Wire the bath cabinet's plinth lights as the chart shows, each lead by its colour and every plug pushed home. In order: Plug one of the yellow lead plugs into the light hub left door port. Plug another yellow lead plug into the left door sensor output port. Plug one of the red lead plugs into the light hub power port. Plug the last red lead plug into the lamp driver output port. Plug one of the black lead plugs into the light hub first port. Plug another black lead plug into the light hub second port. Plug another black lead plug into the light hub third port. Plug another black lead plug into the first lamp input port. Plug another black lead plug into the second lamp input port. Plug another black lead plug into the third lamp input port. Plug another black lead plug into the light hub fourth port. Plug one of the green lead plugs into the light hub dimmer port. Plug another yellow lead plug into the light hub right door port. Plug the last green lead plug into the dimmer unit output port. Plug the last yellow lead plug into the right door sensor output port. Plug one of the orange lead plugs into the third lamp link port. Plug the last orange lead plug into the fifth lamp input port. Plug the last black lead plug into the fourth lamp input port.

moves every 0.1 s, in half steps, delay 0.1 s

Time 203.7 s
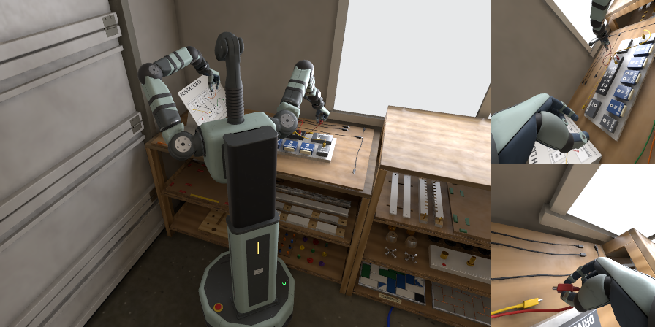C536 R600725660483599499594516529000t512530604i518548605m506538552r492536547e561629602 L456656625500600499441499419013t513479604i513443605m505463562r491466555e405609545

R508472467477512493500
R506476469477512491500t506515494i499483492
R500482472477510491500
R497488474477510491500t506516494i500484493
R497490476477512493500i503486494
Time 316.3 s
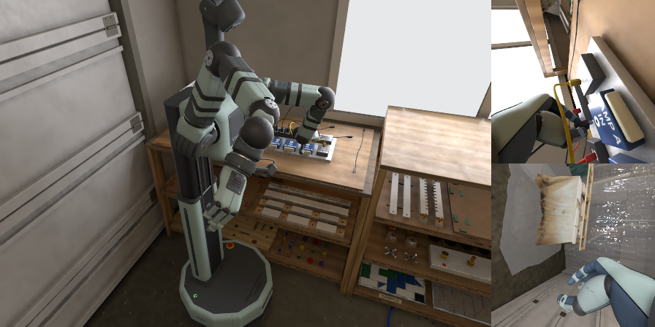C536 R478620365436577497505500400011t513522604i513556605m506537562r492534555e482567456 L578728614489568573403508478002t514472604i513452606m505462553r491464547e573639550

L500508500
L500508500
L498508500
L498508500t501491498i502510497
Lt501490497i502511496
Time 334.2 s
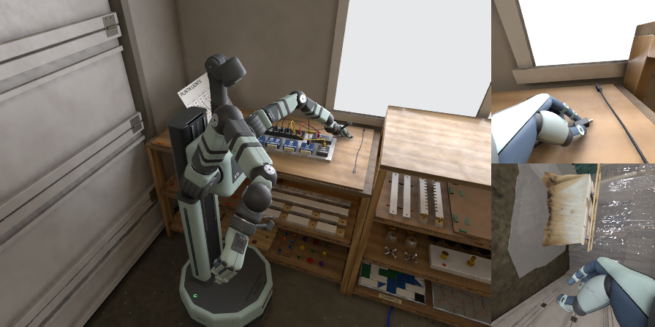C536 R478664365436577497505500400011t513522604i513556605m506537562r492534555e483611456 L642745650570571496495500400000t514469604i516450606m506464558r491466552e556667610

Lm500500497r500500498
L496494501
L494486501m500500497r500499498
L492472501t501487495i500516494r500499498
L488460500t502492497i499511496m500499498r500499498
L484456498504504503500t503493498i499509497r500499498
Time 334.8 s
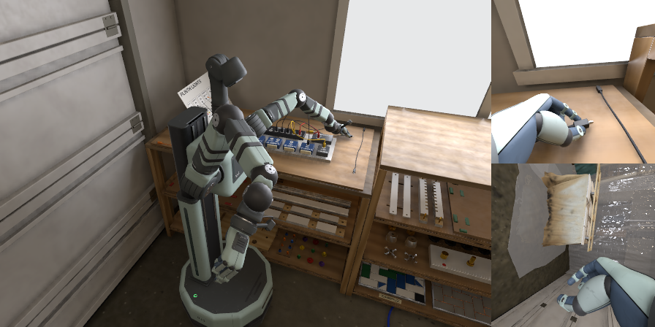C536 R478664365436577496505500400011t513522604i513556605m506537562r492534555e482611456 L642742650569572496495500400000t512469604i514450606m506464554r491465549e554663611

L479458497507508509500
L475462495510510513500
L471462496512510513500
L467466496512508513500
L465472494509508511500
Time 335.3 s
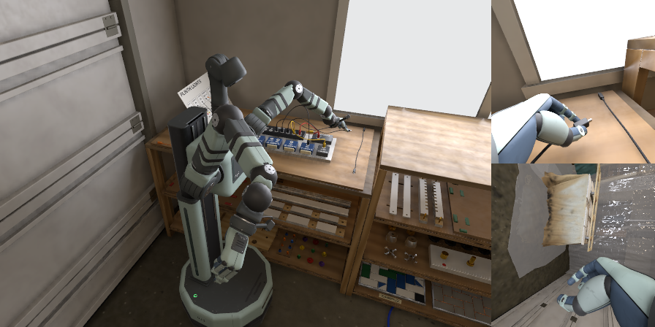C536 R478664365436577497505500400011t513522604i513556605m506537562r492534555e482611456 L637733649563577497488506401001t514470604i513450606m506463553r491464547e551654611

L469478492507508509500
L475482493505506505500e494472487
L484488498502502504500
L492494499
hold
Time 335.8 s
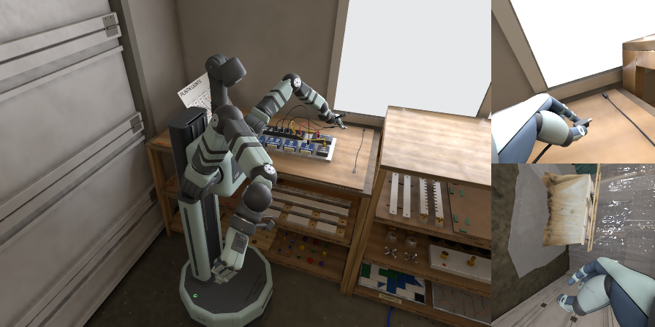C536 R478664365436577496505500400011t513522604i513556605m506537562r492534555e483612456 L630728648557582499482511402001t514470604i513450606m506463553r491464547e548645608

hold
hold
R496496499 L498492498
R496486499e502486500 L498484498e502488500
R498474498e502472498 L498472498t499492497e502474500
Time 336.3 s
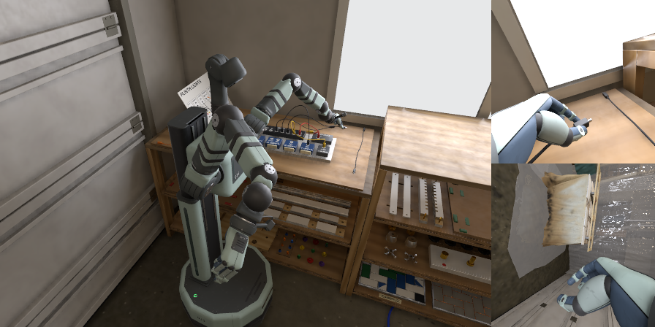C536 R478664365436577496505500400011t513522604i513556605m506537562r492534555e482612456 L630728648557582499482511402001t514470604i513450606m506463553r491464547e548645608

R498464500e502462498 L498460500e502464500
R496456501e502460500 L496452501e500458498
R496448499e502460502 L496444501e500452498
R496452499e504460499 L498450498e500456498
R496454499e504460499 L498452498e502458498
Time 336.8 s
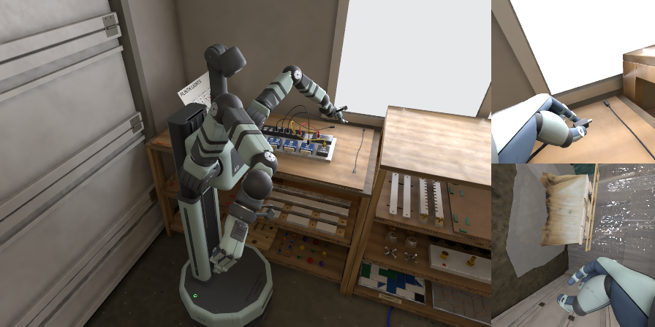C536 R478653365436577496505500400011t513522604i513556605m506537562r492534555e482602456 L630717648557582498482511402001t513470604i513450606m506463553r491464547e548635608

R498460498e504460499 L498458498e502460500
R498460498e502458498 L498456498e502460500
R496460501e502458498 L496456501e502460500
R496458501e502458500 L496454501e502458500
R496458499e504458499 L498454498e502458500
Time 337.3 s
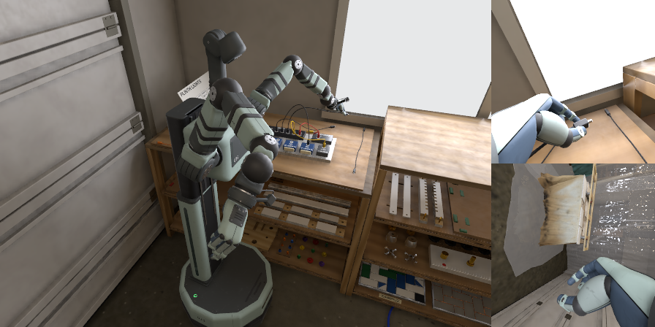C536 R478641365436577496505500400011t513522604i513556605m506537562r492534555e482591456 L630706648557582499482511402001t513470604i513450606m506463553r491464547e548623608

R496456499e502458500 L498452498e502458500
R498456498e502460500 L498454498e502458500
R498456498e502460500 L496454501e502460500
R496460499e502460500 L496456501e502460500
R496460501e502458500 L498456498e502460500
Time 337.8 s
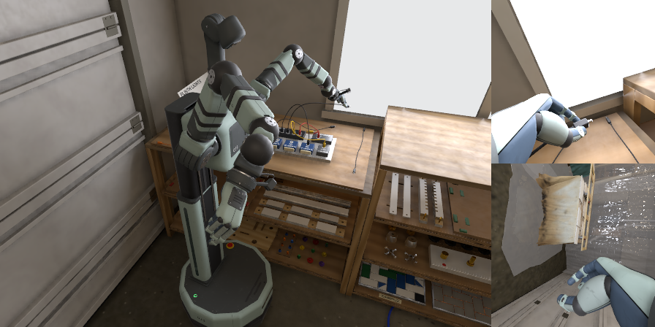C536 R478628365436577496505500400011t513522604i513556605m506537562r492534555e483577456 L630693648557582499482511402001t513470604i513450606m506463553r491464547e548609608

R496458501e502458500 L498456498e502460500
R496462499e502458498 L496460501e502462502
R496472499e503462496 L496470499e504470501
R496486499 L496482499
R498496498
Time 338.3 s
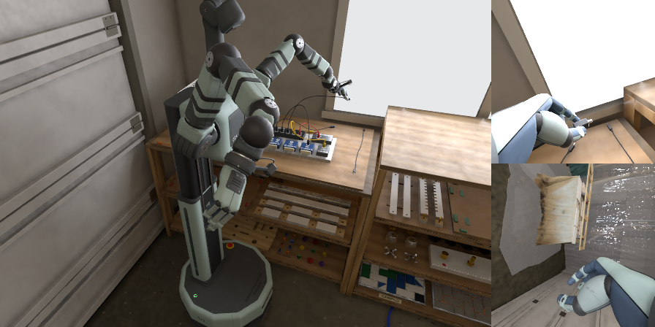C536 R478620365436577496505500400011t513522604i513556605m506537562r492534555e482568456 L630684648557582499482511402001t513470604i513450606m506463553r491464547e548601608

Lt501492498
hold
hold
hold
L487494494502502504500
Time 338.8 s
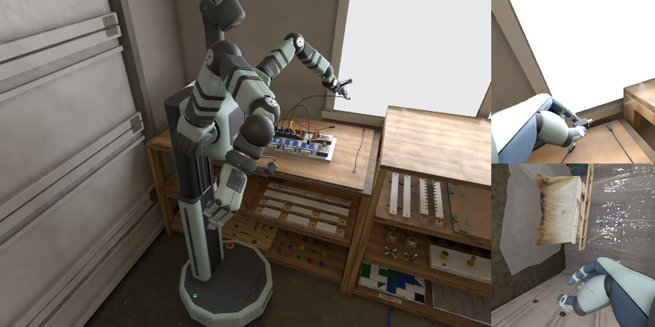C536 R478619365436577497505500400011t513522604i513556605m506537562r492534555e483567456 L630683648557582499482511402001t513470604i513450606m506463553r491464547e548600608

L478490489505506509500e505476479
L470486484508508515500e509464463
L461484481508508519500e512460452
L453484478511510523500e509458446
L449482476511512525500
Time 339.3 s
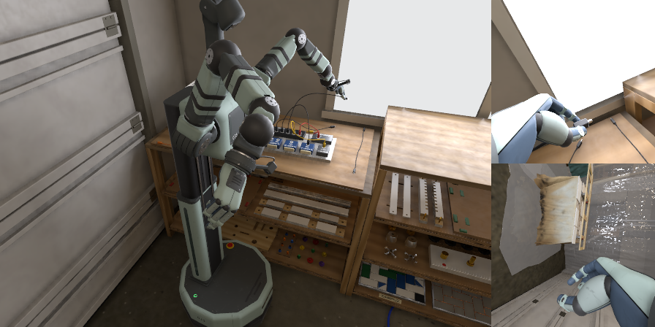C536 R478619365436577496505500400011t513522604i513556605m506537562r492534555e483567456 L624682645549587500476514404001t513470604i513450606m506463553r491464547e549593602

L446484475511512527500
L446486475511510527500
L446488475511512525500e503470445
L444492475511512525500
L442492475511512527500
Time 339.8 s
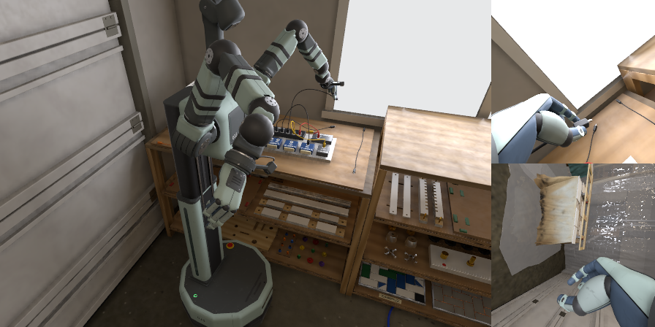C536 R478619365436577496505500400011t513522604i513556605m506537562r492534555e482567456 L610678639528596506462517409001t513470604i513450606m506463553r491464547e548583589

L441494479511510525500
L437496482511510525500
L435498482511512525500
L435498480511512525500
L437500480509510523500
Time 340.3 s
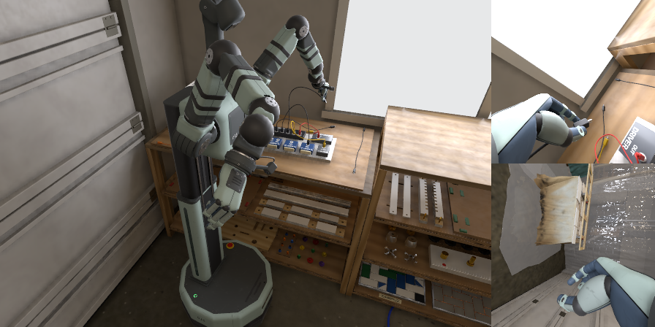C536 R478619365436577496505500400011t513522604i513556605m506537562r492534555e482567456 L591678634504599516447516416001t513470604i513450606m506463553r491464547e546576578

L439504480509510523500
L439506480511510525500
L441506481511512525500
L447504481511512523500
L447512481509510523500
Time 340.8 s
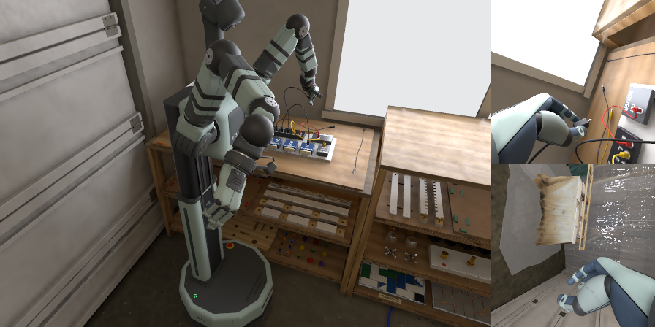C536 R478619365436577497505500400011t513522604i513556605m506537562r492534555e483567456 L577679629486596526437512423001t513470604i513450606m506463553r491464547e546575571

L447522481509508523500
L452534484511508521500
L458546485509510521500
L462550487508510519500
L462550489508508517500
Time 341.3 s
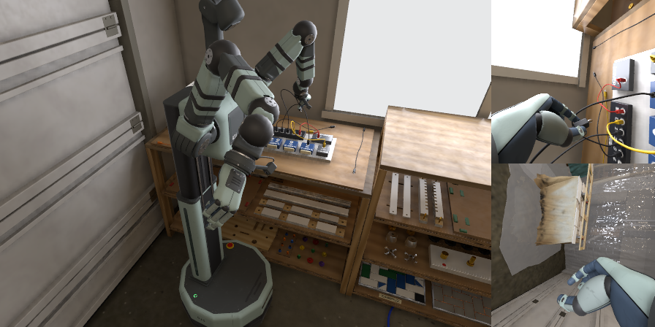C536 R478619364436577497505500400011t513522604i513556605m506537562r492534555e483567456 L563686625470588536429505430001t513470604i513450606m506463553r491464547e553581564

L469540492506506515500
L477526493504504512500
L487512496503502506500
L494504499
hold
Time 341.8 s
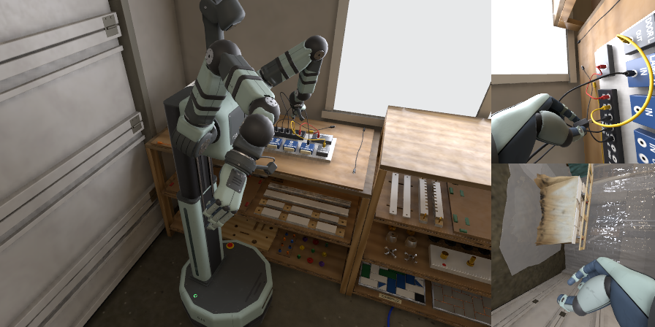C536 R478619365436577497505500400011t513522604i513556605m506537562r492534555e482567456 L557695623462582543425499434001t513470604i513450606m506463553r491464547e562592560

hold
L504504501500504500500
L512510500502508500500
L516520502504510501500
L519528506506512503500
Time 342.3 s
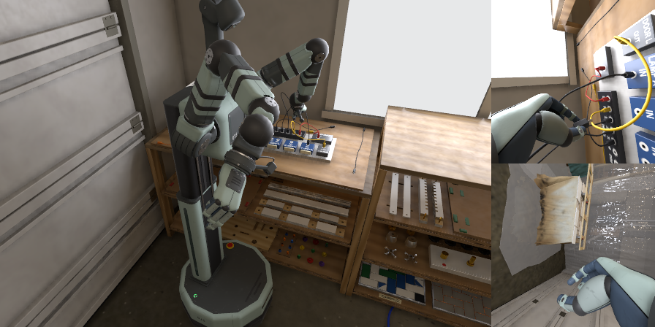C536 R478619365436577497505500400011t513522604i513556605m506537562r492534555e482567456 L558697623463582545422500437001t513470604i513450606m506463553r491464547e564594560

L517534506506514503500
L512536502506518503500
L504536501506520503500t502492498i501508498
L500538500506520503500
L496542499509520505500
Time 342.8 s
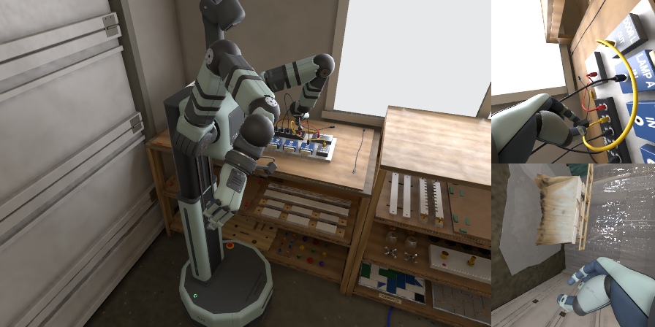C536 R478619365436577497505500400011t513522604i513556605m506537562r492534555e482567456 L562707624468577555414501449001t514470605i513450606m506463553r491464547e570608557

L496542499509520505500
L496540497506518503500
L491538495504516503500
L481536496504512501500
L471534496502508502500
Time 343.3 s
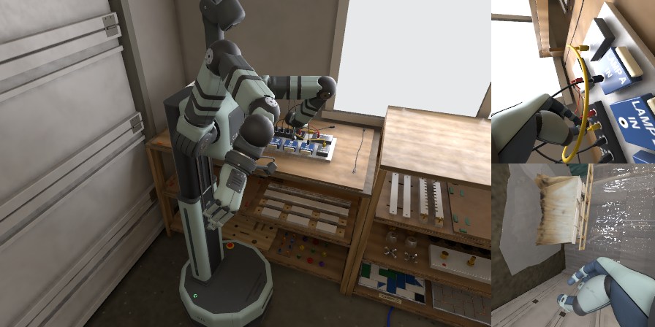C536 R478619364436577497505500400011t513522604i513556605m506537562r492534555e482567456 L561717624475572565407500464001t515469605i513449606m506463553r491464547e574628551

L473530495502506502500
L479528495t499492498i502510497
L487524496
L494516499
L496508501
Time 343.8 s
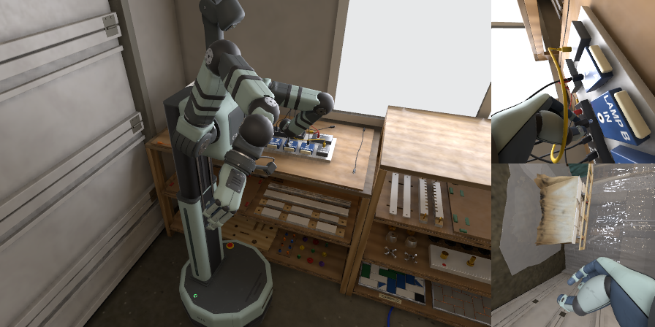C536 R478619364436577497505500400011t513522604i513556605m506537562r492534555e482567456 L556725623477571566405499467001t513470605i514450606m506463553r491464547e572644547

hold
hold
hold
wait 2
L498500500
L498502502500500498500
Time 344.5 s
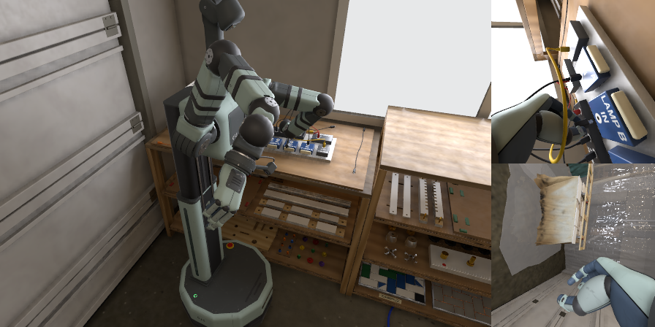C536 R478619364436577497505500400011t513522604i513556605m506537562r492534555e482567456 L556726623477571566406499467001t513470605i514450606m506463553r491464547e572645547

L496506501498500496500
L496506501498500496500
L496508501498500496500
L498510502498500496500
L498512502
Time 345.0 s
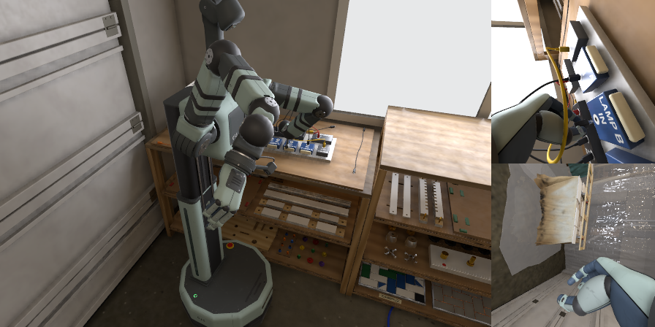C536 R478619365436577497505500400011t513522604i513556605m506537562r492534555e482567456 L556727623478573565406501467001t513470605i514450606m506463553r491464547e572647547

L498510502
L498508500
L498508500
Lt502489496i502512496
L496504501t502487496i502514495
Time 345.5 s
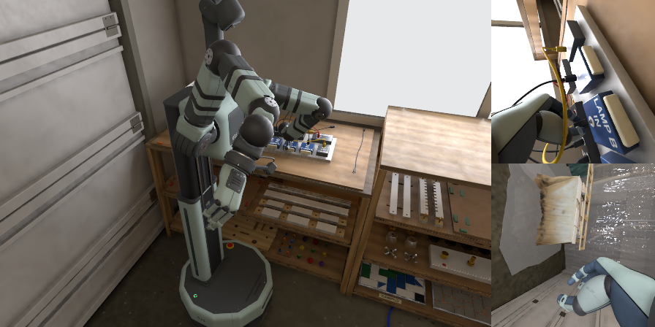C536 R478619364436577497505500400011t513522604i513556605m506537562r492534555e482567456 L556730623479573565406502467001t511470605i514450606m506463553r491464547e571650548

Lt503486495i502516494
Lt503485494i502517493
L498504500t503480492i503522491
Lt505471486i506530484
Lt505470485i506531483
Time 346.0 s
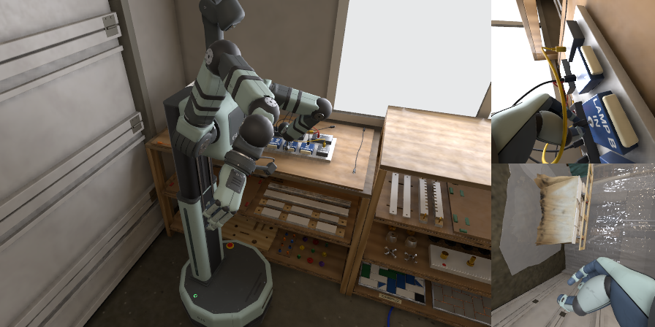C536 R478619364436577497505500400011t513522604i513556605m506537562r492534555e482567456 L556730623479573565406502467000t511469604i514450606m506463553r491464547e571650548

L496506501
L496508501
L496508501498500500500
L496510501
hold
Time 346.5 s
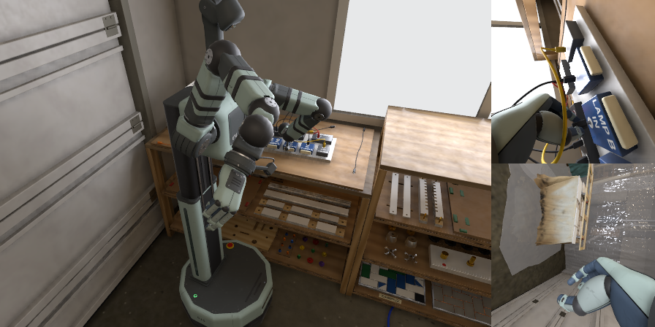C536 R478619364436577497505500400011t513522604i513556605m506537562r492534555e482567456 L556730623479573565405502467000t509468604i513450606m506463553r491464547e571650548

L494510501
L494512499
L494514499
L494514497
L494514497
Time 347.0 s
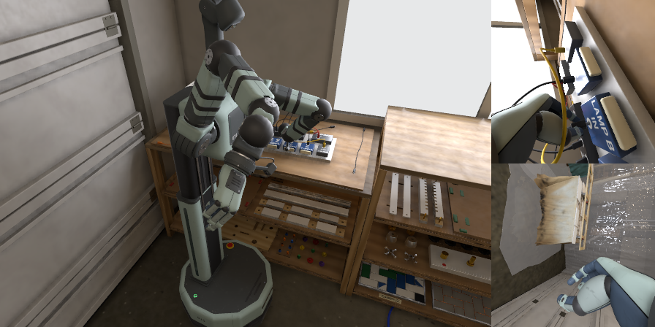C536 R478619364436577497505500400011t513522604i513556605m506537562r492534555e482567456 L557731623479573565405502468000t507467604i513450606m506463553r491464547e571651548

L494516497
hold
hold
L492512499
hold
